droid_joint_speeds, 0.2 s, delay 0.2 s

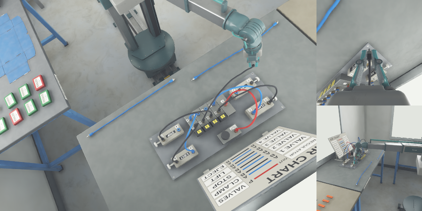R joints -16 93 168 168 5 -80 57, 857 250 89, 19 14 -97, 63 74 22, 12. Torso joints 630. Base. Camera 1158 -243 1066, -36 1 -93, 51 84 -19

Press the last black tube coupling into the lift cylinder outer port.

[-0.06, 0.00, -0.025, -0.024, -0.45, 0.29, -0.28, 0.93, 0.000, 0.000, 0.000, 0.00]
